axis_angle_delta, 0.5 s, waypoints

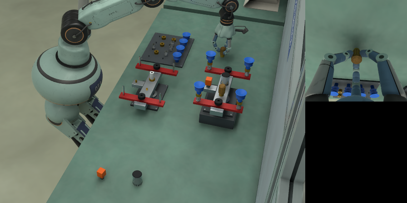R 597 257 45, 0 0 -100, -40 -91 0, 20, tips 0 -17 146, 16 10 146, -16 9 146. Base. Camera 780 -1466 1230, -22 71 -66, 96 29 -1

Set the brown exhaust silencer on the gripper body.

position: -3.7 -5.9 6.3; rotation: -0.01 0.00 1.00 25.9; gripper: 0.5; thumb: 0.0 1.8 -0.9; index: -2.1 -1.3 -1.3; middle: 2.2 -1.3 -1.4
base: 0.0 0.0 0.0
